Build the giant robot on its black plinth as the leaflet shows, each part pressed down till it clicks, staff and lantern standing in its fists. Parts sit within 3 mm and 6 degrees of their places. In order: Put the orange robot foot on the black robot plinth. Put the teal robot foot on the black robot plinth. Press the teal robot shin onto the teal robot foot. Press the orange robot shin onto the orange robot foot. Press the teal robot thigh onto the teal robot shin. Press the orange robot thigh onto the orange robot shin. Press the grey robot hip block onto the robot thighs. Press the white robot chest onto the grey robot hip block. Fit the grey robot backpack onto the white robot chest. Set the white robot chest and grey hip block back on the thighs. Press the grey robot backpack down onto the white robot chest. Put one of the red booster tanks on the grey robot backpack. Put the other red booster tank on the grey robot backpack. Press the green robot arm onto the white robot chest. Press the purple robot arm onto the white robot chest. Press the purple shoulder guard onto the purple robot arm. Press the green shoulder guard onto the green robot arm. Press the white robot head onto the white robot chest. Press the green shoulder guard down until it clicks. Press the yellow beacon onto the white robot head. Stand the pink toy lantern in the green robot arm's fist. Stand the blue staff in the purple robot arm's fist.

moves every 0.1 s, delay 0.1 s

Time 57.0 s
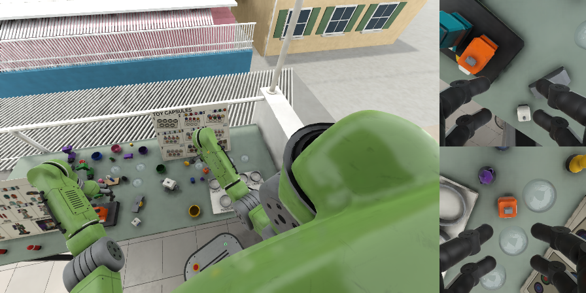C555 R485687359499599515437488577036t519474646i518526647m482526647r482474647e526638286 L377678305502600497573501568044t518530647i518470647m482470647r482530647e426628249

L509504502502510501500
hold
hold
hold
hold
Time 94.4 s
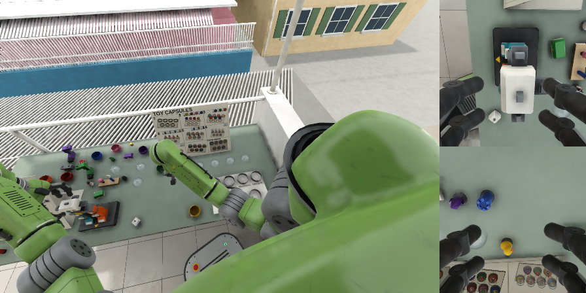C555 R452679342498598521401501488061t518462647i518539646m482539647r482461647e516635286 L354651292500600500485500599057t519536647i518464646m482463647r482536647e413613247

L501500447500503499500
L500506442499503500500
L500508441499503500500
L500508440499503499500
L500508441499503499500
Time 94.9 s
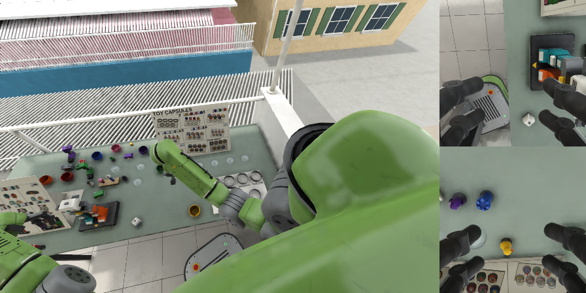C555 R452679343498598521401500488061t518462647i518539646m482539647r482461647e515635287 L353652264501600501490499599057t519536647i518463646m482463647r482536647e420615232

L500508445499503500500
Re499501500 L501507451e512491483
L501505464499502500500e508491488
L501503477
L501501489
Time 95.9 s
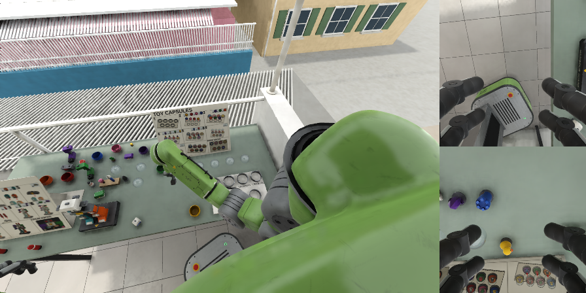C555 R452679343497598521401500488062t518462647i518539646m482539647r482461647e515636287 L353657238501600500494500600057t519536647i518463646m482463647r482536647e425614224

hold
R502499500
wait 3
B501501500
B505505500
B511510500
B518516500
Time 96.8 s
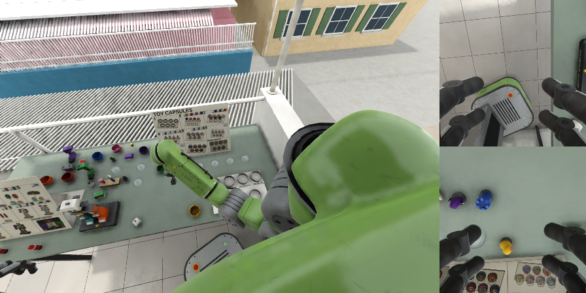C555 R451679343497598521401500487062t518462647i518539646m482539647r482461647e513636288 L352656238501600500494500600057t519536647i518463646m482463647r482536647e423614225

B524521500
B529526500
B534531500
B538535499
B542538499
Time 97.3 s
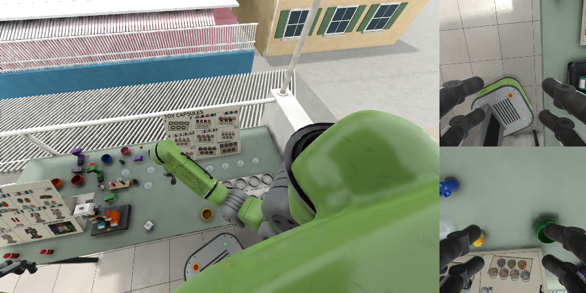C555 R452679343497598521401500487062t518462647i518539646m482539647r482461647e512636288 L352657238501600500494500600057t519536647i518463646m482463647r482536647e422614225

B546541500
B549543500
B551545500
B552547499
B553548499
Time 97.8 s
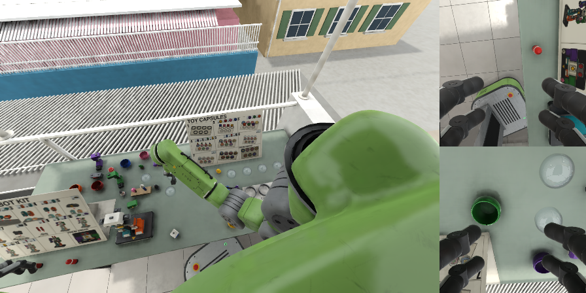C555 R452679343497598521401500487062t518462647i518539646m482539647r482461647e511636288 L352657238501600500494500600057t519536647i518463646m482463647r482536647e421614225

B552548500
B552547500
B550545500
B548543500
B546541499
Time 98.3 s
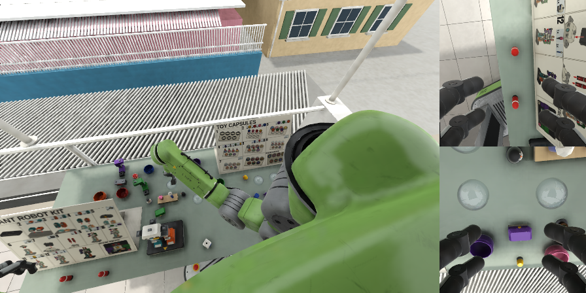C555 R452679343498598521401500487062t518462647i518539646m482539647r482461647e513636288 L353657238501600500494500600057t519536647i518463646m482463647r482536647e423614225

B543538499
B538535500
B533530500
B529526500
B523521500
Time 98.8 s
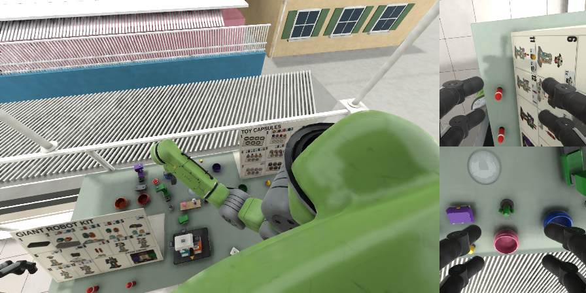C555 R453679343498598521401500488062t518462647i518539646m482539647r482461647e515636287 L354657237501600500494500600057t519536647i518463646m482463647r482536647e425614224

B517516500
B512510500
B506505500
hold
hold
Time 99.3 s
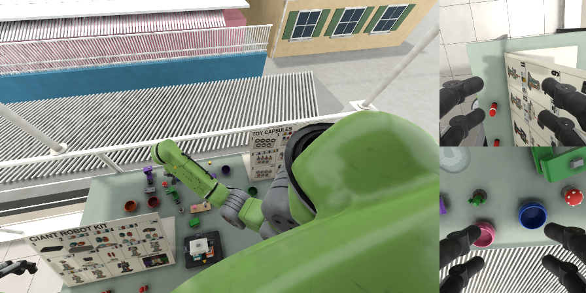C555 R453679343498598521401500488062t518462647i518539646m482539647r482461647e517636286 L354657237501600500494500600057t519536647i518463646m482463647r482536647e427614223

hold
hold
hold
hold
hold
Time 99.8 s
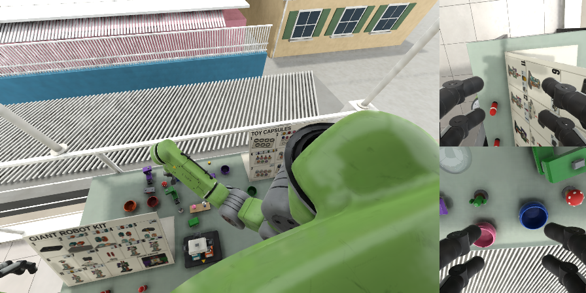C555 R452679343498598521401500487062t518462647i518539646m482539647r482461647e515636287 L353657238501600500494500600057t519536647i518463646m482463647r482536647e425614224

hold
hold
R496499498501500500500
R487499496502500500500
R475499493504500501500
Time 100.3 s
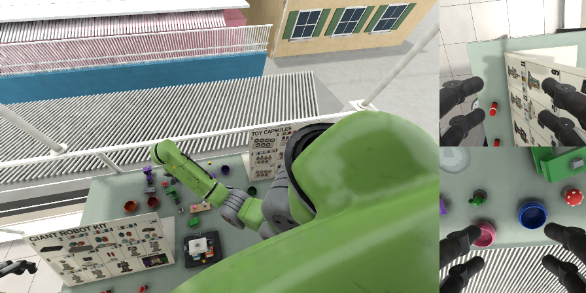C555 R450679342498598522401500488062t518462647i518539646m482539647r482461647e513636287 L353657238501600500494500600057t519536647i518463646m482463647r482536647e425614224

R465500490505500501500
R457502488506500501500
R454504487507499502500
R453507487507499502500
R454510487507500502500
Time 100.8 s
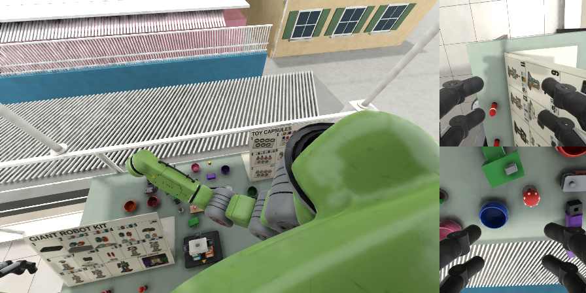C555 R429681337497595532401501487062t518462647i518539646m482539647r482461647e499633287 L353657238501600500494500600057t519536647i518463646m482463647r482536647e426614224

R458511488506500502500
R464512489505499502500
R474509492504499502500
R484506495
R494503498
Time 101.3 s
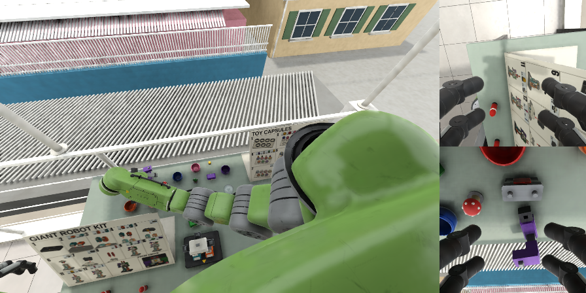C555 R409687332496591541401501487062t518462647i518539646m482539647r482461647e486628286 L353657238501600500494500600057t519536647i518463646m482463647r482536647e426614224

R500500500501500501500
R502499500
hold
hold
hold
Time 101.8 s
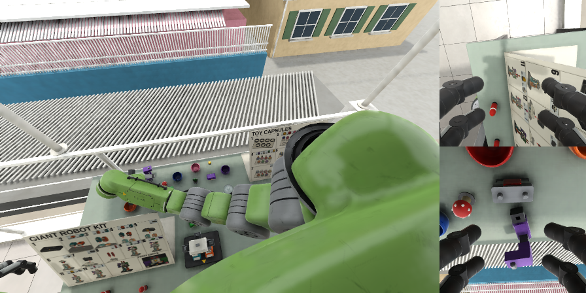C555 R408687332495591542401500487062t518462647i518539646m482539647r482461647e486628286 L353657238501600500494500600057t519536647i518463646m482463647r482536647e426614224

R500500500e498496501
R499500501
R498500502
R499500501
hold
